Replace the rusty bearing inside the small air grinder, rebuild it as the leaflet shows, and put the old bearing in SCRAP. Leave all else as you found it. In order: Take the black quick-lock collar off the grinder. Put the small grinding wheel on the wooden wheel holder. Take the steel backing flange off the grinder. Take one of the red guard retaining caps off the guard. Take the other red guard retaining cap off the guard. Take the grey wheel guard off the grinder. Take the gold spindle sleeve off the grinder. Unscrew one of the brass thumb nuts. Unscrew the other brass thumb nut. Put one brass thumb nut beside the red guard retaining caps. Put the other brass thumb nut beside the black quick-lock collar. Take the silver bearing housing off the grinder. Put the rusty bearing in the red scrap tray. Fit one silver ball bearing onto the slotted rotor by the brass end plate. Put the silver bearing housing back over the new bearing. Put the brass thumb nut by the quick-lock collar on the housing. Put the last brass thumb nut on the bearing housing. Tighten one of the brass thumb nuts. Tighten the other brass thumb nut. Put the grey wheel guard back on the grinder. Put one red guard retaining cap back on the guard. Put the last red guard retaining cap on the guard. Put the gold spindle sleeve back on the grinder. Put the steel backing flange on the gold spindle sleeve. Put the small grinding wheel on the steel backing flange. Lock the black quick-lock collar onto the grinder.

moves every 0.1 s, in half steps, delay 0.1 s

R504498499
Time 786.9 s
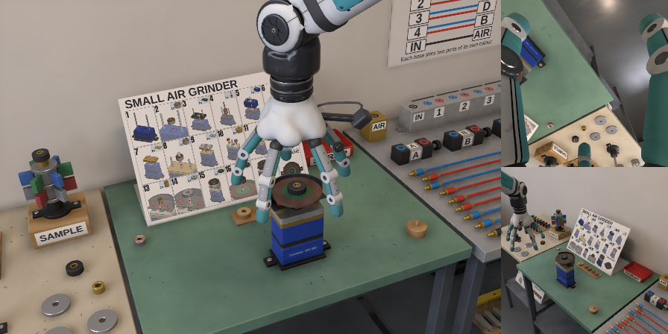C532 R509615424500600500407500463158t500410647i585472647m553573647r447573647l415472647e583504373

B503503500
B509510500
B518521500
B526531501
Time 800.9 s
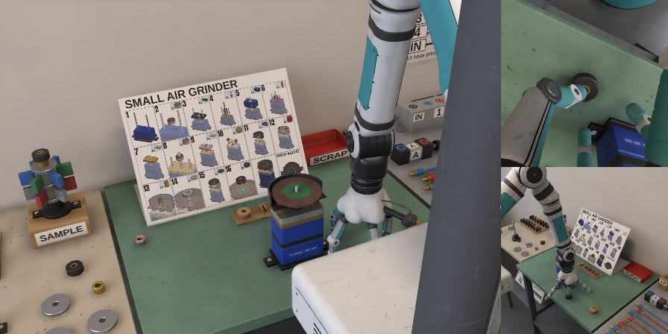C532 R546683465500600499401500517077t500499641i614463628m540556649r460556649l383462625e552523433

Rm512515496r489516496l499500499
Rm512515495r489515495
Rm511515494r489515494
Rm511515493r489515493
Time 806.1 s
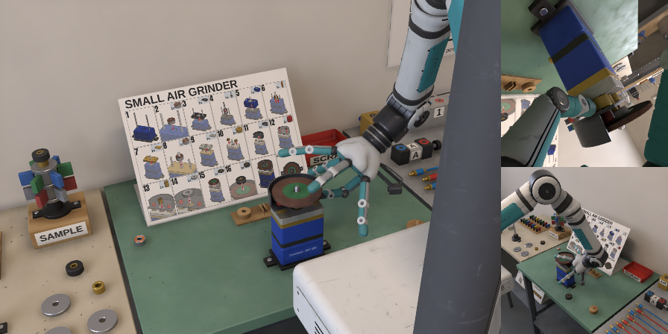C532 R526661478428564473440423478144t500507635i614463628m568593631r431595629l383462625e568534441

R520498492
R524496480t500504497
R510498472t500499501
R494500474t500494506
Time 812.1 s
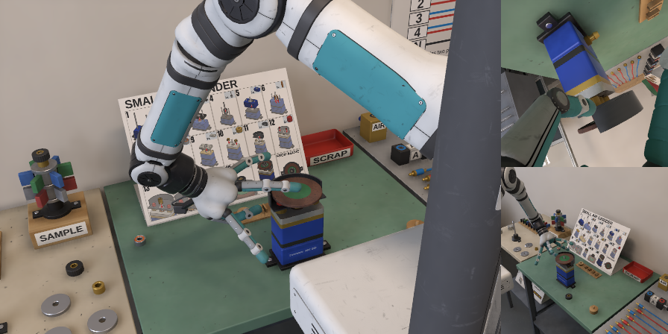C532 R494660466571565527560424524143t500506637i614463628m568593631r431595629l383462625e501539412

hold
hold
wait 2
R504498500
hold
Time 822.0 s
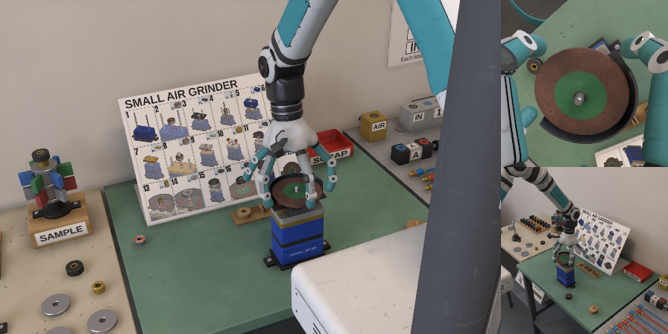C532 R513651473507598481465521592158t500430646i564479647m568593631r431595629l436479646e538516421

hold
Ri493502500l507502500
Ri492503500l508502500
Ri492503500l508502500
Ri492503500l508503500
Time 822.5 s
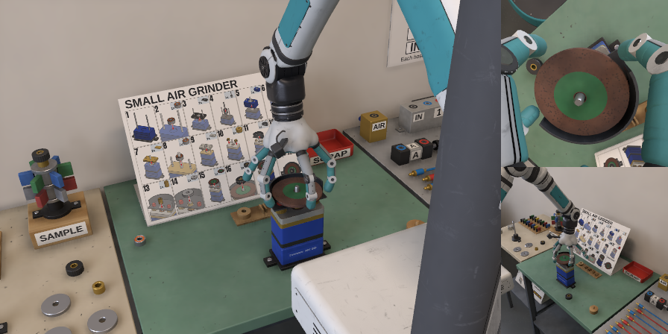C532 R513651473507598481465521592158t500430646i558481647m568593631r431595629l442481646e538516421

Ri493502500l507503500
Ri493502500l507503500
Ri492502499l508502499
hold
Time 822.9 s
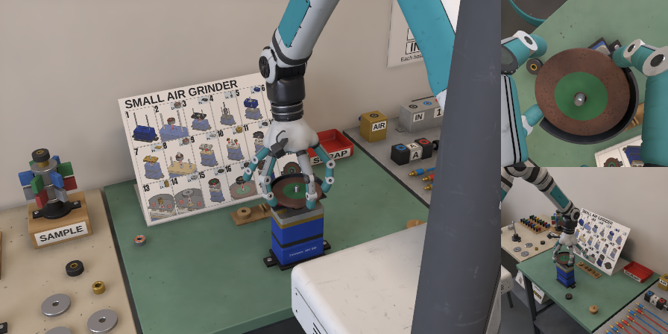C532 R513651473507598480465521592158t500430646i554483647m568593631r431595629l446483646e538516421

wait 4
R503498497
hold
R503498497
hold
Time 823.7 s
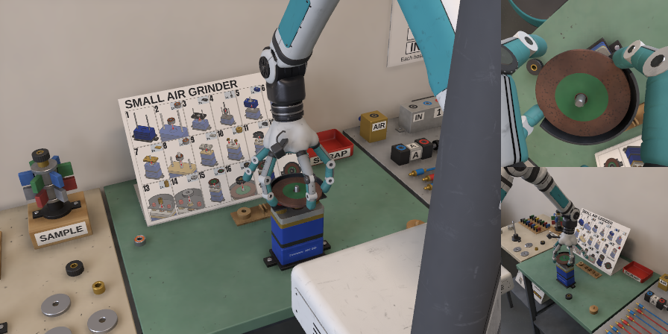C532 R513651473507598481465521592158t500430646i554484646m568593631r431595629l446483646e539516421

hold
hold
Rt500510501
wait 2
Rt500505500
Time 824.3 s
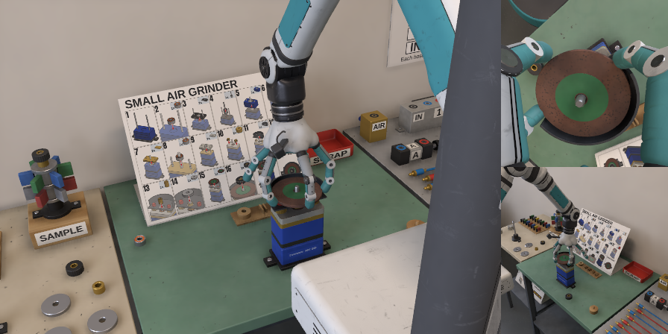C532 R513651473507598481465521592158t500439647i554484646m568593631r431595629l446484646e539516421

Rt500503499
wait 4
R504494499
R504490499
R504488499
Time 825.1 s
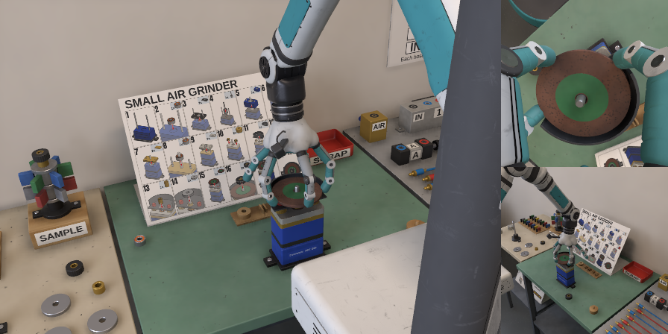C532 R513651473507598480465521592158t500442646i554484646m568593631r431595629l446484646e539515421

R504486499
R504482499
R502478499
R502476499
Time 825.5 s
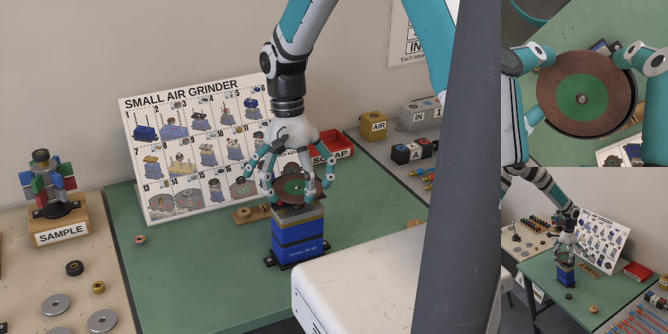C532 R513648473507598481465521592158t500442646i554484646m568593631r431595629l446484646e540514419

R502476499
R504482499
hold
hold
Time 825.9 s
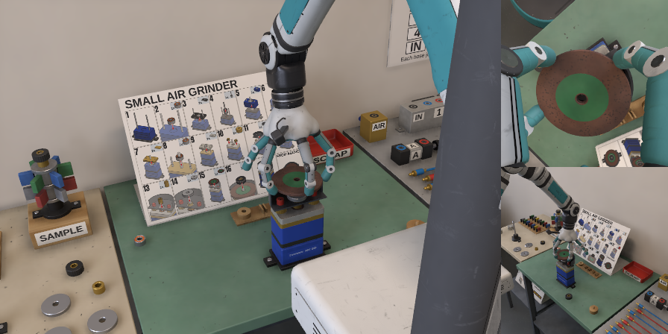C532 R513644473507598481465521592158t500442646i554484646m568593631r431595629l446484646e540512418

hold
R519488505
R539480510
R566482519
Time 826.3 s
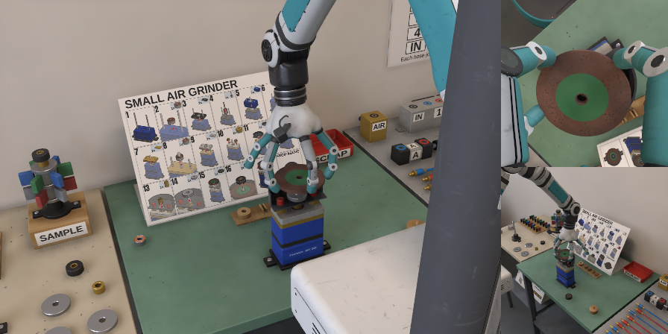C532 R517642474507598481466521592158t500442646i554484646m568593631r431595629l446484646e542511417

R585494524
R597504528
R600510529
R600512529502500499500
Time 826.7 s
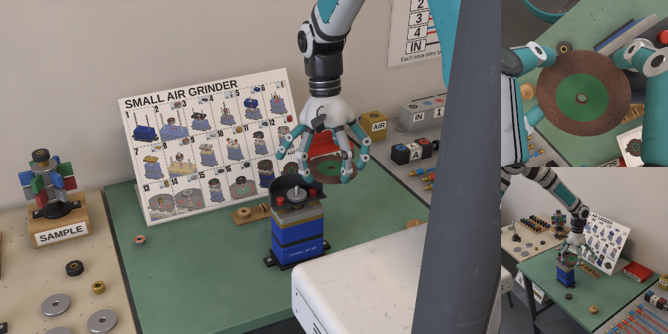C532 R536643480506598480465521592158t500442646i554484646m568593631r431595629l446484646e550511420

R600514529
R598514530
R598516530
R598516530
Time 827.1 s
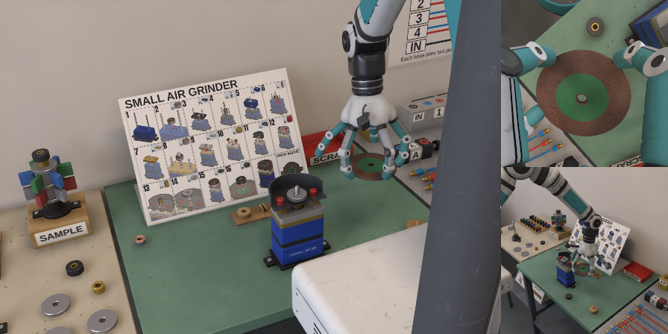C532 R557646486506598481465520592158t500442646i554484646m568593631r431595629l446484646e559514425

R597518528
R592516526t500502500
R582516523
R563510518t500503500
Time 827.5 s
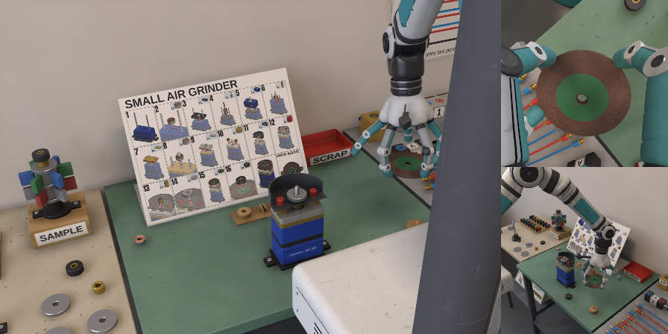C532 R576651492506598481465520592158t500442646i554484646m568593631r431595629l446484646e568519430

R543506511
R521502504
hold
R499496498502500499500
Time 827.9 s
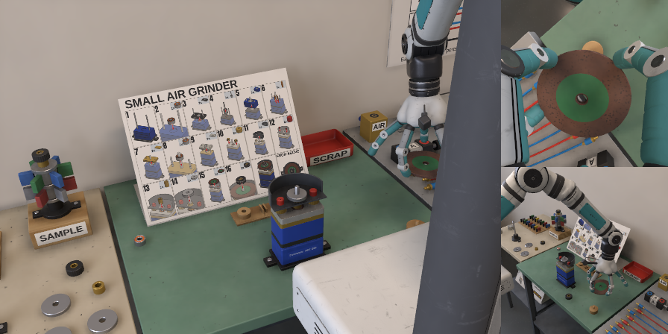C532 R582652494506598481465520592158t500444646i554484646m568593631r431595629l446484646e571521432

R499496498
R501500497
R498516490
R495536483499500498500
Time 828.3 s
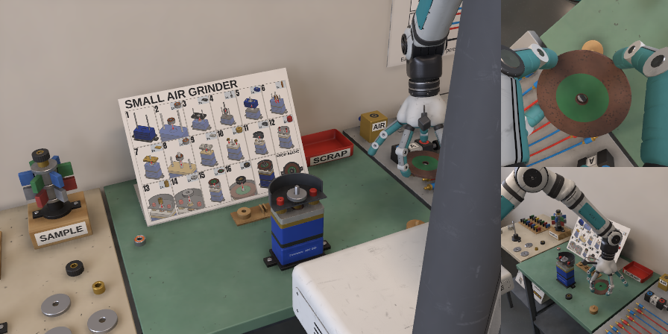C532 R582653494507598482466520592158t500444646i554484646m568593631r431595629l446484646e571521432

R491560478
R490576474499500498500
R492586475497500499500
R494586479
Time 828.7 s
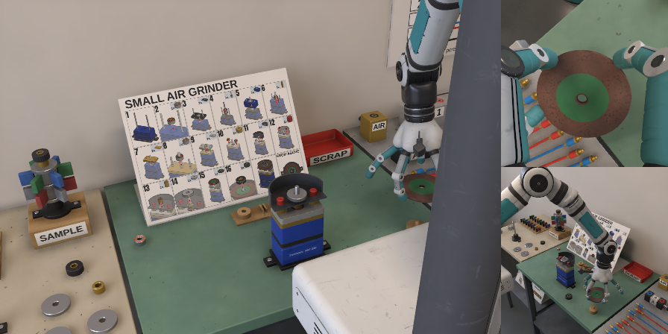C532 R580669489508598480466521591158t500444646i554484646m568593631r431595629l446484646e570528438

R497576486
R499560492499500498500
R499540496
R499524498
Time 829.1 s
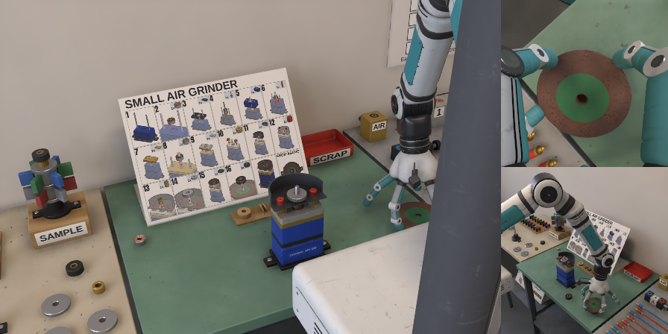C532 R580683487509597479466523591158t500444646i554484646m568593631r431595629l446484646e570537443

R500514500
R501510497
R501508497
R499508498
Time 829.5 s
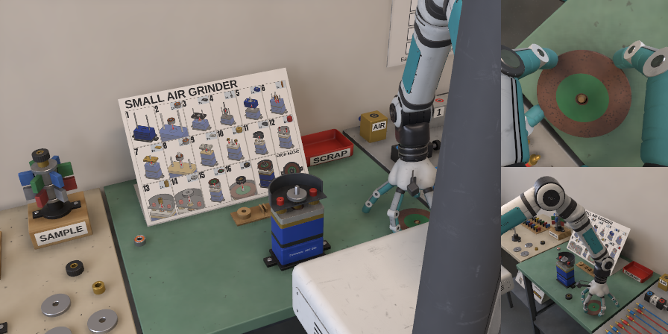C532 R580686487509597479466523591158t500444646i554484646m568593631r431595629l446484646e570539445

R500504500
hold
hold
Rt500495501i508497500l492497500
Rt500493500
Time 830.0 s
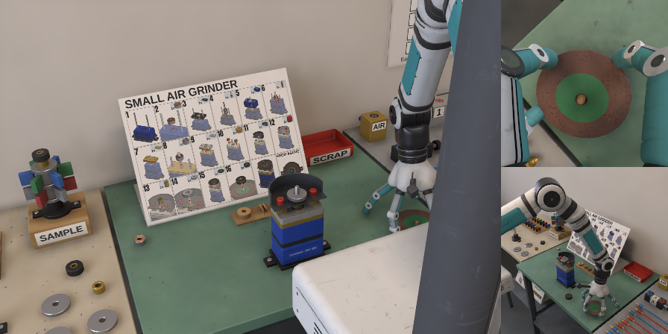C532 R580686487509597479466523591158t500444646i555483646m568593631r431595629l445483646e570540445

Rt500492500
R501500497t500494500i508498500l492498500
Rt500495501i504498500l496498500
Rt500494500l498499500
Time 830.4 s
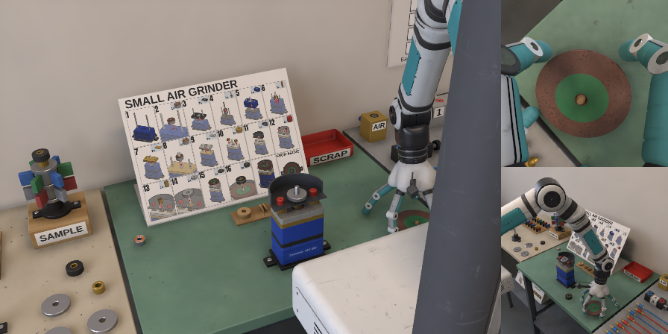C532 R580687487509597479466523591158t500434647i564480647m568593631r431595629l435480646e570540445

hold
Rt500497499
hold
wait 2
R499498498
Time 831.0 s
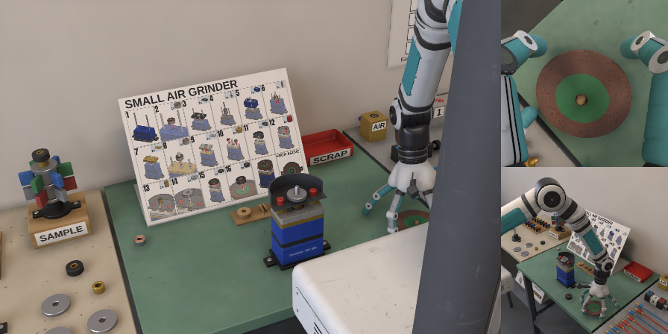C532 R580687487509597479466523591158t500430646i564479647m568593631r431595629l436480646e570540445

R499498496
hold
R499498498
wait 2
R501492497
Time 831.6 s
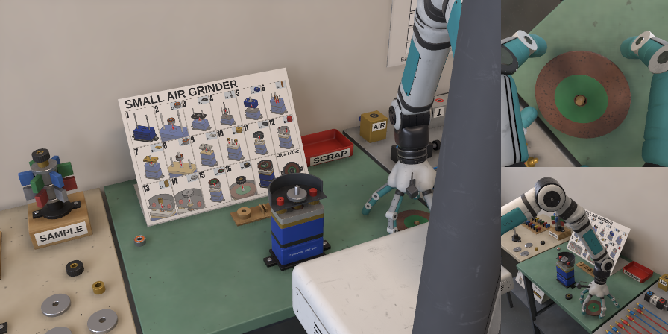C532 R579687487509597479466523591158t500430646i564479647m568593631r431595629l436480646e570540445

R501486497
R499476498
R499472498
R499470498
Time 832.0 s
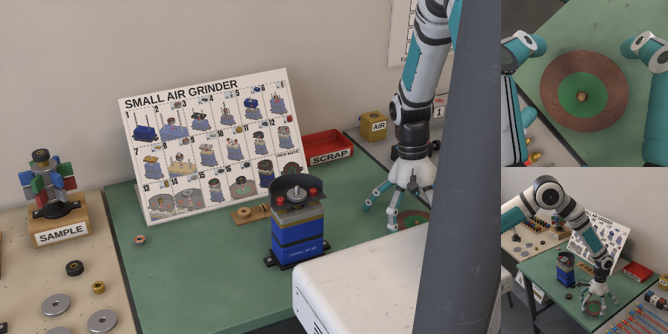C532 R579683487509597479466523591158t500430646i564479647m568593631r431595629l436480646e570537443

R501474497
R502484499
hold
hold
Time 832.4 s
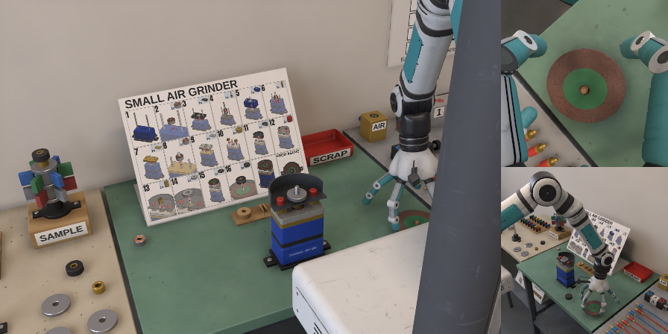C532 R579679487509597479466523591158t500430646i564479647m568593631r431595629l436480646e570535442

R499498498
R499494498t500491500i523492497m486481514r515480515l477492498
R491478495503500501500t500495500i548484483m482475516r519474517l452484483
R480458493t500499500m481474514r519474515
R461438490505500502500t500506500m487482506r513482506
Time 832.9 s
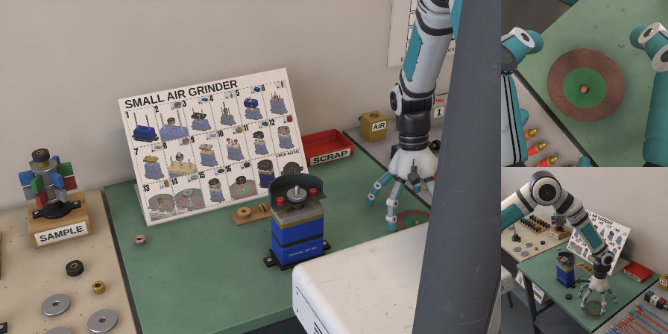C532 R578676487508598480466522592158t500425646i596469641m555576643r444576643l404469641e569531440

R445426486505500502500t500505500m491487502r509487502
R433424479506500504500m493490500r508489500
R426428478508500503500i501500499m493490500r507490500
R423432479508500503500t500501500m493491500r507491500
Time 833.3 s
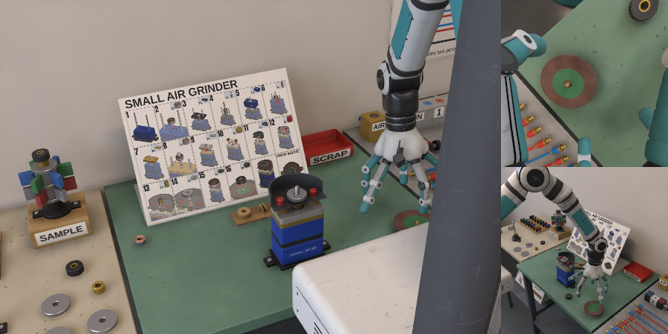C532 R566662484507599485466517592128t500430646i612463630m543559646r457559646l388464630e562518429

R420434478506500504500t500503500m493491500r507491500
R418440477507500506500t500506500m493491500r507491500
R413446477509500505500t500508500m493490500r507490500
R410450476509500505500t500508500m493490500r507490500
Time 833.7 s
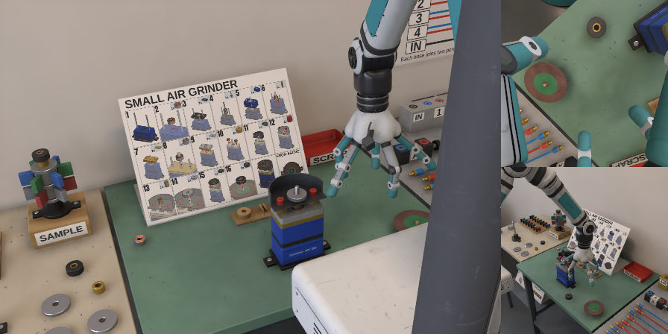C532 R548648480504599491465510593108t500434646i612463629m535548646r465549646l388464630e555509417

R408456474509500505500t500508500m493490500r507490500
R406464475506500504500t500508500m493490500r507490500
R406474475506500504500t500508500m493490500r507491500
R413488477506500504500t500509500m493490500r507491500
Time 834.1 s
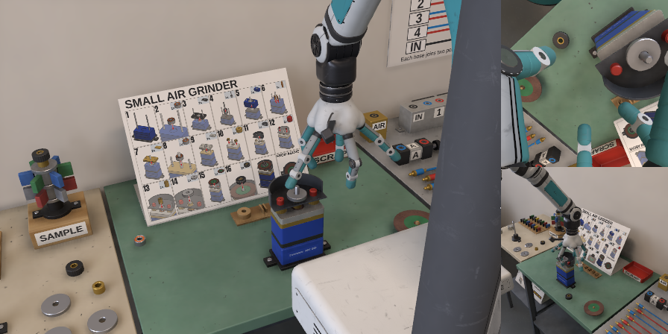C532 R528640475502600497465504594082t500444646i612463629m527537647r473537646l388464630e549504408

R426504478504500505500t500510500m494491500r507491500
R452516487503500503500t500511500m497496500r503496500
R478522494t500511500m497497500r503496500
R494516496t500511500
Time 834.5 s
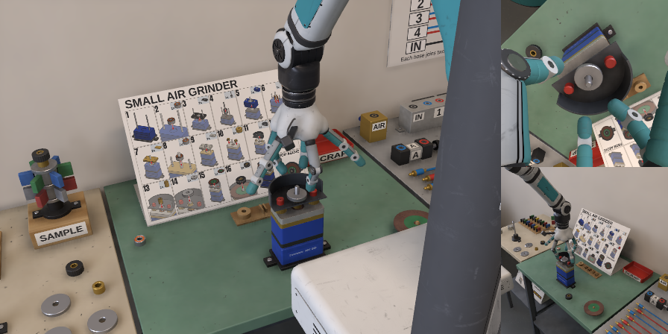C532 R514642471501600500465500594060t500457646i612463629m521528647r479529646l388464630e544505408

Rt500503499m497496499r502496499
Rt500512495i496501503m492489495r508488495l504501503
Rt500502500i501500500m501500500r500499500l499499499
Rt500502500i501500499m500499500r501500500l499499499
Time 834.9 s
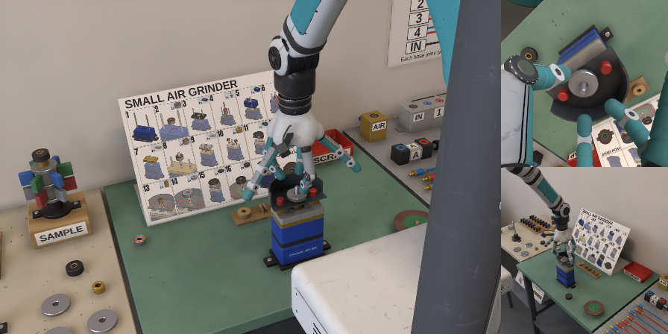C532 R513643471500600500465500594042t500468644i611464631m516522644r484522644l390464631e543505409

Rt500508498i498501502m497495498r504495498l502501502
R504500500t500499501i501499499m502503501r498503501l499500499
Rt500502500i500500501m499500500r500499500l500500501
R504498500t500495503i502499498m504506503r496506503l498499498
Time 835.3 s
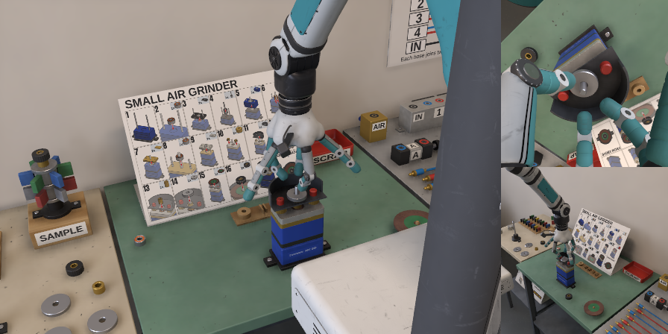C532 R513643471500600500465500594040t500471645i611464631m516522645r484522645l389464631e544506409

hold
Ri501500499
Ri503499497l497499497
R503506497m501501500r499501500
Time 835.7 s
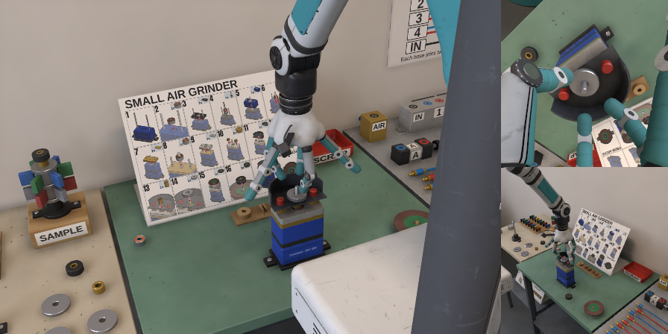C532 R513643471500600500465500594049t500467647i610464632m519526647r481526647l390464632e544506409

R503520497501498502500
R503528497l498499498
R504528499
R502524499l499500499
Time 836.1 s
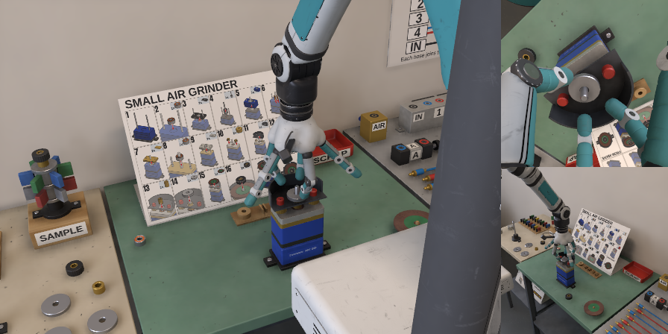C532 R513648471499600500464500593050t500467647i611464631m519527647r481527647l388463630e542508412

R502520499
R502512499
hold
hold
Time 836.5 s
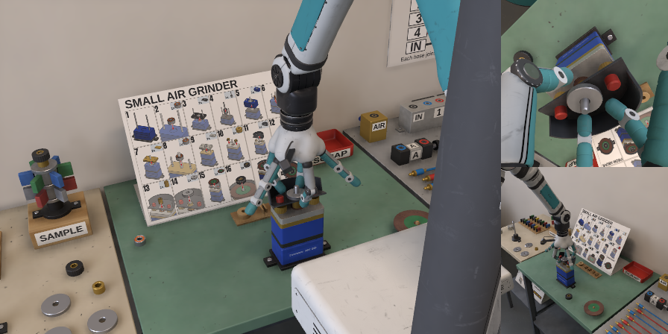C532 R513652471499600500464500593050t500467647i611464631m519527647r481527647l389464631e541509414

hold
hold
Rt500504500i501500498m498497500r502497500
Rt500505500m497496500r503496500
Rt500505500m497496500r503496500
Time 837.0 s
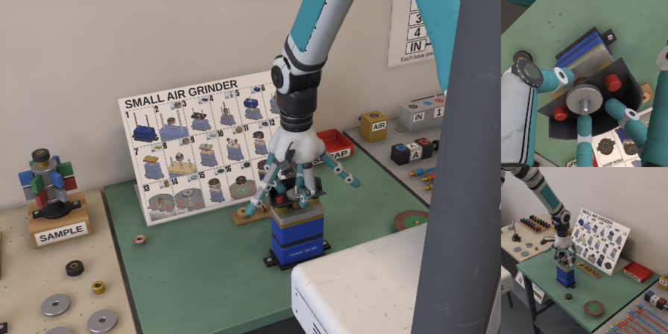C532 R513652471499600500464500593045t500470647i610464632m518525647r482525647l389464631e541509414

Rt500505500i503499497m497496500r503495500
Rt500505500m497496500r503495500
Rt500501499m499499499r501499499
Rt500505497i502499498m497496497r503496497l500500499
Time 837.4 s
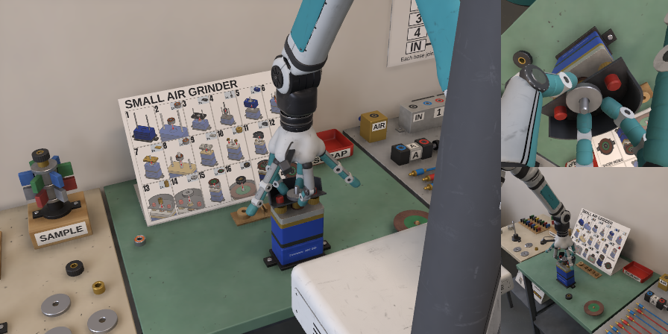C532 R513651471499600500464500593038t500474647i610465632m516522647r484522648l389464631e541509414

Rt500510495i499500501m495493496r506492495l503501502
Rt500513494i496501504m493491495r507490494l506502505
Rt500509496i494502505m495494497r506493496l506502505
Ri494502505l504501503
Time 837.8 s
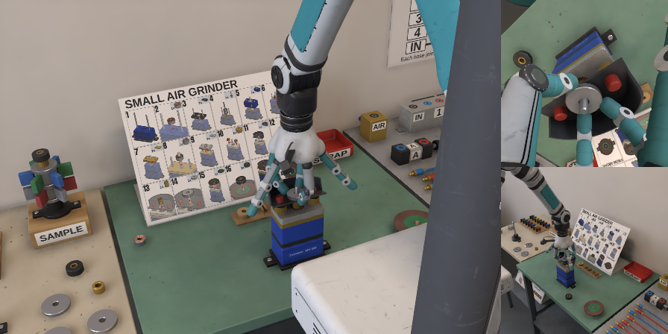C532 R513652471499600500464500593035t500475646i606466635m515521646r484522646l397467638e541509414

Ri494502504l502501502
R504496499
R504490499
R502482499i495502503r505492497l501500500
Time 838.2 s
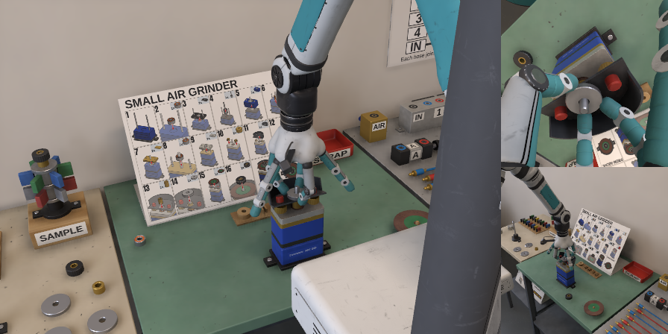C532 R513650471499600500464500593035t500475646i600468640m515521646r484522646l400468640e542509413

R502472499i494502504
R504468499i494502504l502500501
R504468499i496501502l505501503
R502476499t500510496m495493497r506492496l505502503
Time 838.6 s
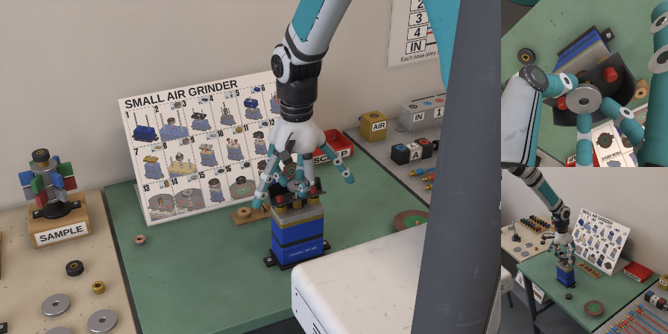C532 R514645471499600500464499593036t500475646i594470643m515521646r484522647l402468641e543506410

R502486499t500511495m494492496r507491495
Rt500513494i498501501m493491495r508489494l503501501
Rt500513493i497501501l503501501
Rl503501501
R512492497i497501501l504501502
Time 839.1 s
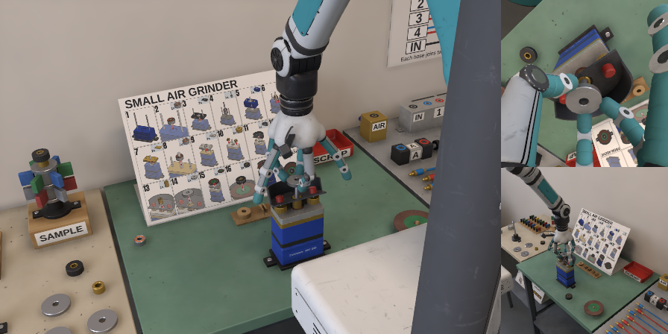C532 R513644471499600500464500593035t500475646i591471644m515520646r484522646l408470644e544506409

R529482493
R556478488
R582482484
R596504481
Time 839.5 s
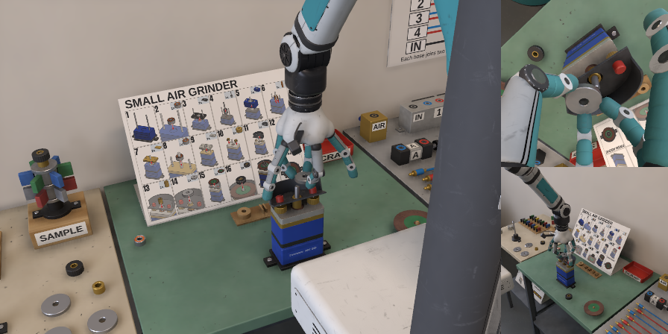C532 R521641469499600500464499593035t500476646i589471645m515520646r484522646l411471645e549502405

R596530481
R581558482
R561580486
R544594491
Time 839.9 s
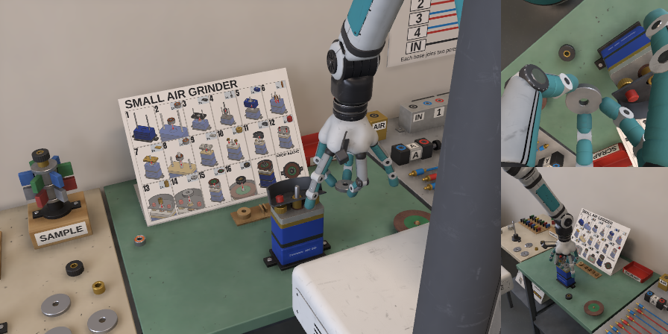C532 R540649466499600500464500593035t500476645i589471645m515520646r484522646l411471645e554504410

R530600494
R519600494
R513600495
R507588497
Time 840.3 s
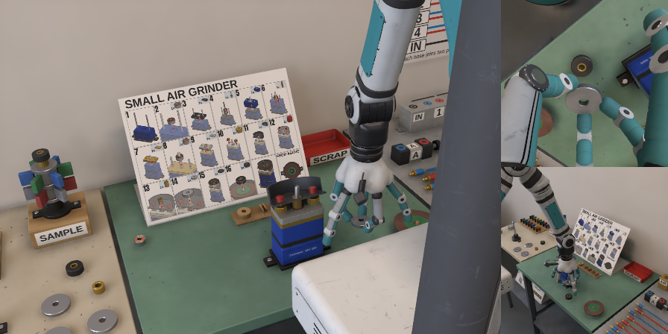C532 R545671465499600500464500593035t500476645i589471645m515520646r484522646l411471645e553517427

R505570496
R501550497
R501532497
R502516499
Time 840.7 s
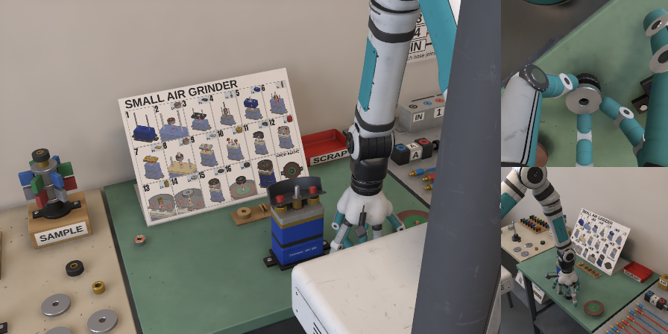C532 R546685465499600500464500593035t500476645i589471645m515520646r484522646l411471645e552526435

R502506499
hold
Rt500513494m492493496
hold
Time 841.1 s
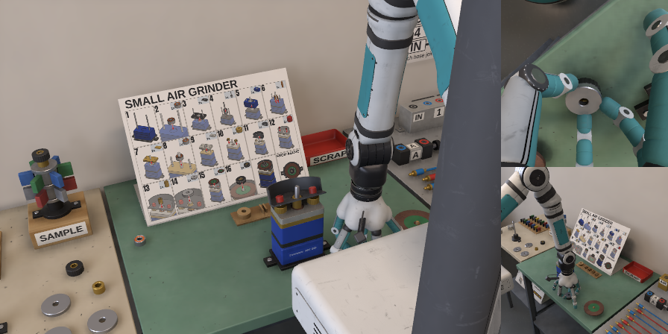C532 R546687465499600501464499593035t500475646i589471645m515520645r484521646l411471645e552527436

Rt500507497m496496498r504494497
Rt500500499m500499500r501500500
Rt500499500m501500500r500501500
Rm501501500
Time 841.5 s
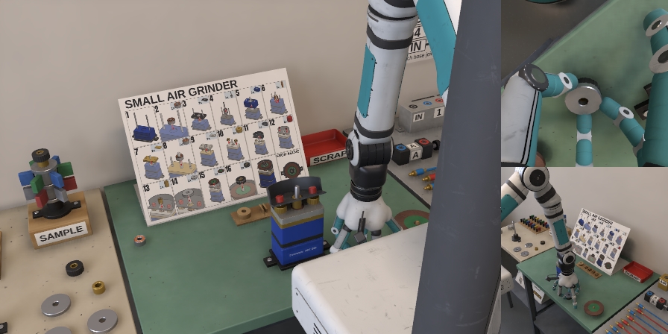C532 R546687465499600501464499593036t500473646i589471645m515520646r484522646l411471645e552527436

Rr499501500
Rt500500499m501501500r499501500
Rt500495500i502499499m503505500r496504500l498500499
Rt500493500i512496494m503505500r496504500l488496493
Ri516495491m503505500r497504500l482494489
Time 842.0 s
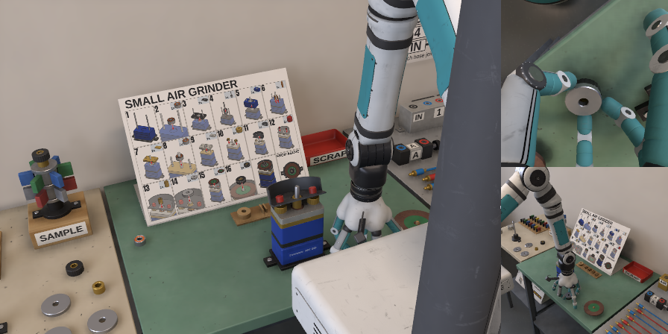C532 R546687465499600500464500593043t500470646i590471645m517523646r482524646l410471645e552527436

Ri515495490m502503501l482494488
R502494499i511496492m501502501l488496491
R502484499i509497492l492498493
R501468497500502500500i507498494
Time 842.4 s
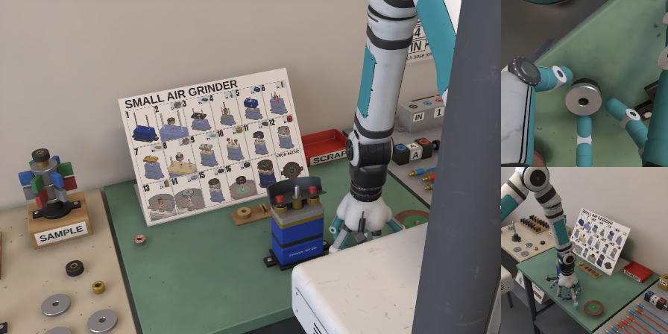C532 R546686465499600500464500593052t500466646i609464633m520527646r480527646l391464632e552526435

R501450497500508500500l497499497
R500426500500524500500i502499498
R499406498498544501500
R497392497498558501500
